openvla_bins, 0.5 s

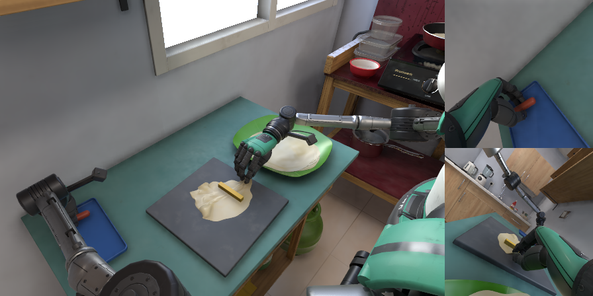R 70 83 796, -41 90 16, -53 -9 -84, 0, tips 15 40 124, 21 53 126, 4 52 125, -13 47 121, -28 49 109. L -373 173 712, 0 76 64, 60 51 -61, 15, tips 15 -30 125, 24 -60 126, 6 -60 125, -10 -40 66, -22 -39 59. Base. Camera 611, 0 -76 -65

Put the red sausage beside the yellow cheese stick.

128 128 128 128 128 128 0 128 128 128 128 128 128 128 128 128 128 128 128 128 128 128 129 122 124 128 128 128 0 128 124 127 127 127 128 128 131 128 128 128 124 128 127 125 128 128 128
